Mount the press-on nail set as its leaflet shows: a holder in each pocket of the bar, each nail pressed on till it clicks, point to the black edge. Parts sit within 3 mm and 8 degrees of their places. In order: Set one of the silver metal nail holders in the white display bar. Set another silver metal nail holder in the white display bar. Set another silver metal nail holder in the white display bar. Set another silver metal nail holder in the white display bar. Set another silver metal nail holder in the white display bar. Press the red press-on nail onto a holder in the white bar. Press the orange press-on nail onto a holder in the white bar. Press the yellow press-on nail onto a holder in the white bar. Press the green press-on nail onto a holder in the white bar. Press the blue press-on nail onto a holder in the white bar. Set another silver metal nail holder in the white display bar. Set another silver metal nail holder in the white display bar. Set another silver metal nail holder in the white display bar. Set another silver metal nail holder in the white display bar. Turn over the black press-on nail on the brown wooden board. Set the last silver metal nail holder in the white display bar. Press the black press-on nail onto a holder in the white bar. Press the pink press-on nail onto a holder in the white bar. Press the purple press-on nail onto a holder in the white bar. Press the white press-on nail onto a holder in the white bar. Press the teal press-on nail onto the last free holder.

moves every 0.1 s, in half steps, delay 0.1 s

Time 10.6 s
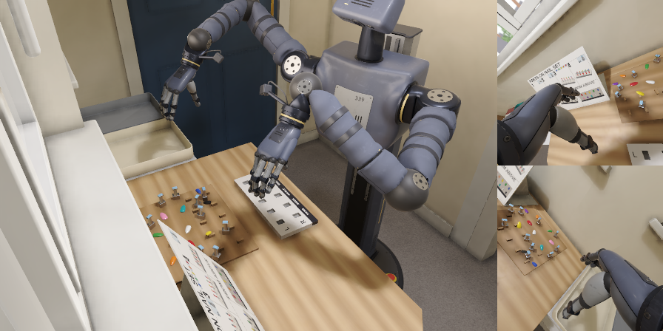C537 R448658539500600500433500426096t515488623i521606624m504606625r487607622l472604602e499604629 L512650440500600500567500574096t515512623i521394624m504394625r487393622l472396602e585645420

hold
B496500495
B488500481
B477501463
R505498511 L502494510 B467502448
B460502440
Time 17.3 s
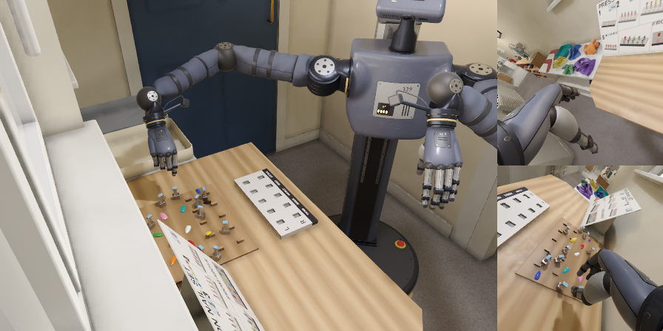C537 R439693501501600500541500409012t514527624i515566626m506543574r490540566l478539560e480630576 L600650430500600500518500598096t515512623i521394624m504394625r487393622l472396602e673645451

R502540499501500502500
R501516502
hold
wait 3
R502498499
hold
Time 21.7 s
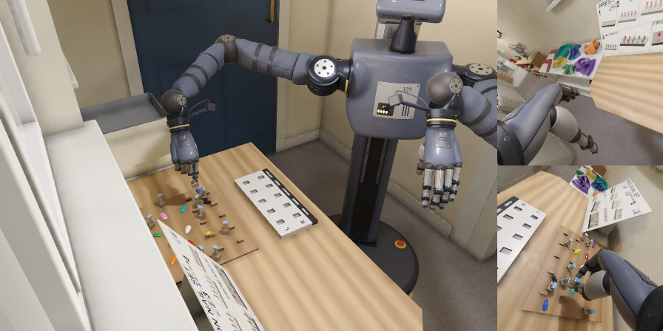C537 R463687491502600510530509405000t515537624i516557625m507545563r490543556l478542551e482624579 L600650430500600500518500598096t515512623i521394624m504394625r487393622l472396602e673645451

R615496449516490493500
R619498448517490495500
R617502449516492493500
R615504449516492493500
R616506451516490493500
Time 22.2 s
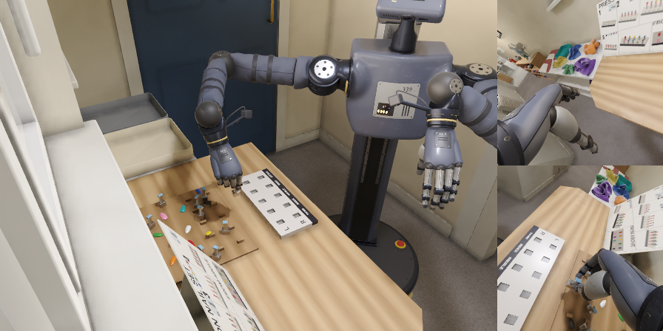C537 R496687477507596526540521411000t515537624i516557625m507545563r490543556l478542551e478637563 L600650430500600500518500598096t515512623i521394624m504394625r487393622l472396602e673645451

R613508453516492493500
R597516457513494494500
R579526465507496497500
R556534478504498498500t503512497
R535540489
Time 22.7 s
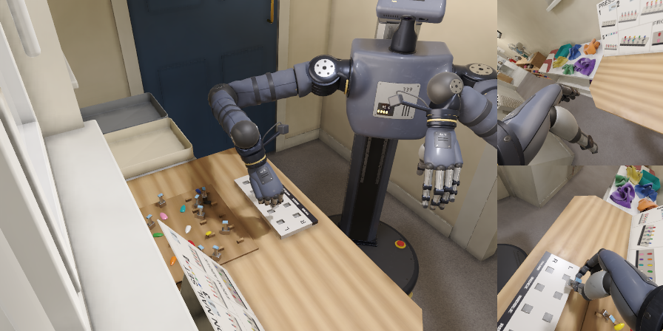C537 R519693466509593536545528415000t515537624i516557625m507545563r490543556l478542551e479653543 L600650430500600500518500598096t515512623i521394624m504394625r487393622l472396602e673645451

R517544495
R507540497
R502522499
R500506500
hold
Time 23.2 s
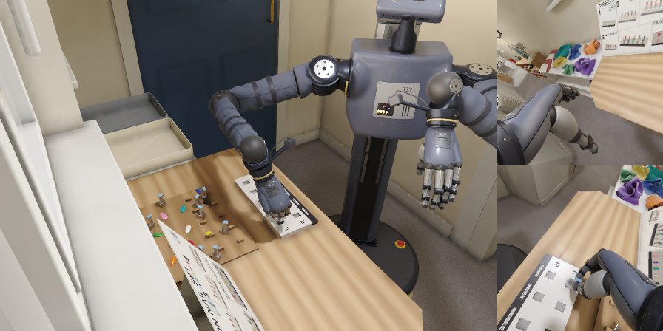C537 R522700465509593536545528415000t516537625i516557625m507545563r490543556l478542551e480656542 L600650430500600500518500598096t515512623i521394624m504394625r487393622l472396602e673645451

hold
hold
R496506500500496496500
R493512499499492494500
R495512498500494496500
R497510499
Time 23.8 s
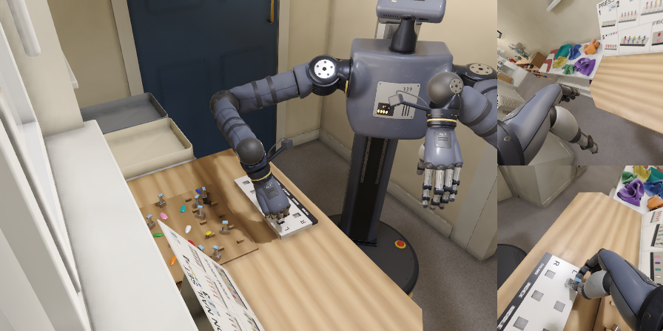C537 R521702465511593536549527417000t516537625i516557625m507545563r490543556l478542551e480656542 L600650430500600500518500598096t515512623i521394624m504394625r487393622l472396602e673645451

R497506499
R494500496498500501500
R497498497492500501500
R503498501486500502500
R505500511472500506500
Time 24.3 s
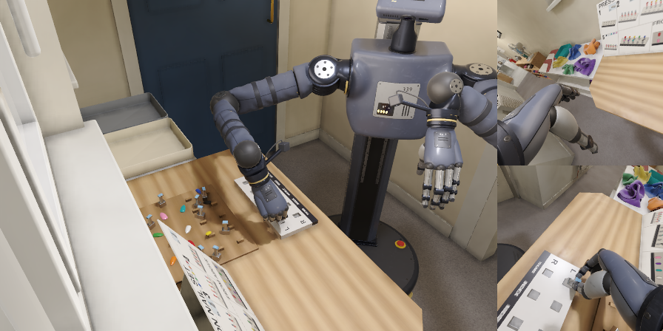C537 R520703464510594533549524416000t516537625i516557625m507545563r490543556l478542551e480656544 L600650430500600500518500598096t515512623i521394624m504394625r487393622l472396602e673645451

R505500522459500507500t501512496
R507502525458500508500
R508504523463500505500
R507506516475498502500 L502500499
R504508509487498501500
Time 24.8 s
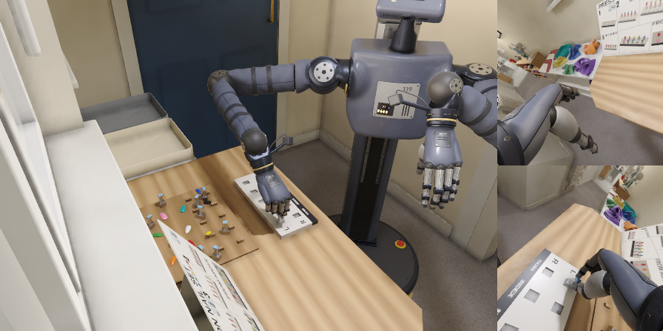C537 R521704469504600500549498413000t516537625i516557625m507545563r490543556l478542551e477642562 L600650430500600500518500598096t515512623i521394624m504394625r487393622l472396602e673645451

hold
hold
R498500501 L498500501
hold
Rt500509497i501492497 L500500500
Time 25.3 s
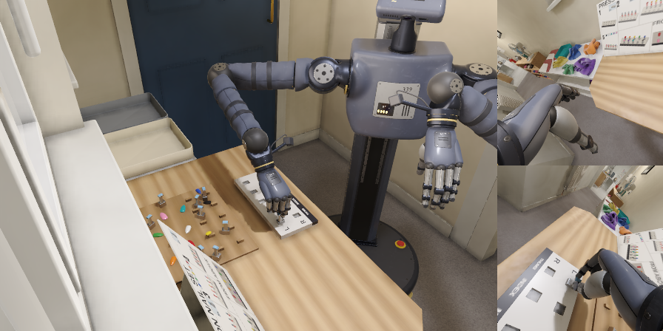C537 R522705469503600497549496413000t516538625i516557625m507545563r490543556l478542551e477641562 L600650430500600500518500598096t515512623i521394624m504394625r487393622l472396602e673645451

R500502500t500503499i500497499
Rt500499500i500501500
Rt500498500i500502500
R500500500t500497500i500503500
R500498500t500496500i499504500
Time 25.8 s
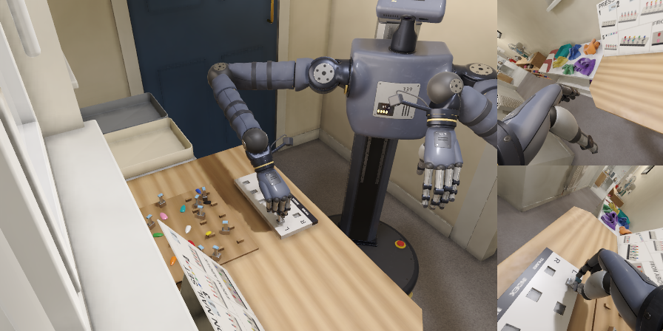C537 R522705469503600497549496413002t516536625i516560625m507545562r490543556l478542551e477641562 L600650430500600500518500598096t515512623i521394624m504394625r487393622l472396602e673645451

R502494499t500492500i499506500m500499505r500498504l501498503
R501480502l500499503
R497468503m500499508r500498506l500498505
R481464506l500499503
R460464509m499501504r500500504
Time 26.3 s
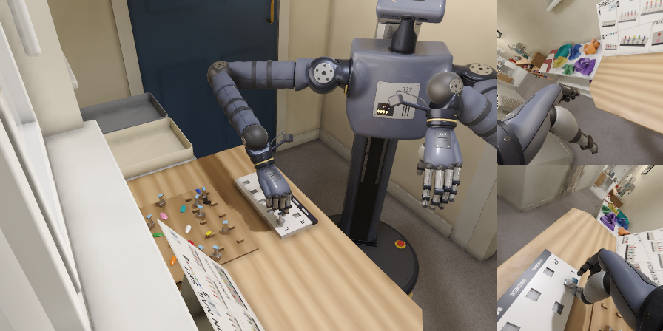C537 R521700470503600497550496413012t515528625i515567625m507543570r490541561l478540556e478637564 L600650430500600500518500598096t515512623i521394624m504394625r487393622l472396602e673645451

R438468514m499500502r500500502l501500502
R421476519m500500502r500500502
R403486523503500501500m500500502r500500502
R389492525l500500502
R382496524501498502500r500499501
